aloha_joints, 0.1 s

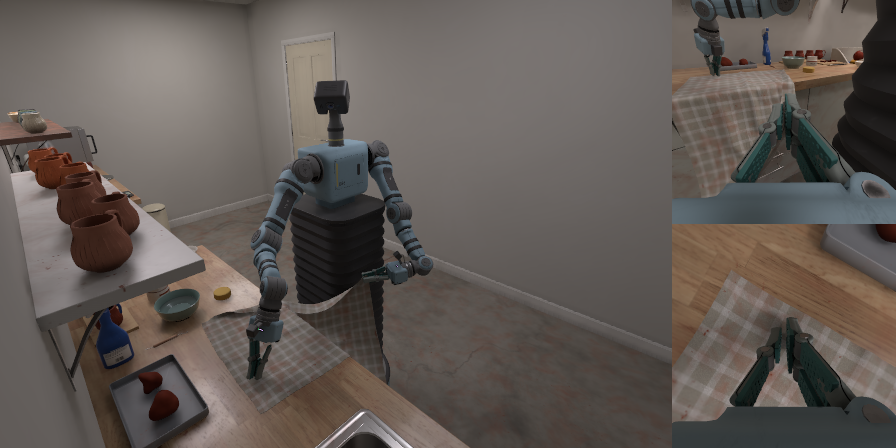R joints 20 47 58 21 -68 -136, 383 -643 938, 16 -45 -88, -89 -45 7, 6. L joints 37 -14 17 67 -97 55, 300 -119 967, -47 -88 -7, -88 47 0, 2. Torso joints 481. Camera 1102 -954 1678, -70 60 -39, 67 74 -4
[0.653, -0.244, 0.289, 1.164, -1.699, 0.954, 0.01, 0.354, 0.823, 1.005, 0.368, -1.195, -2.379, 0.05, 0.481]

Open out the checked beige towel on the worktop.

[0.663, -0.244, 0.270, 1.164, -1.695, 0.945, 0.00, 0.358, 0.811, 0.991, 0.357, -1.183, -2.380, 0.11, 0.481]
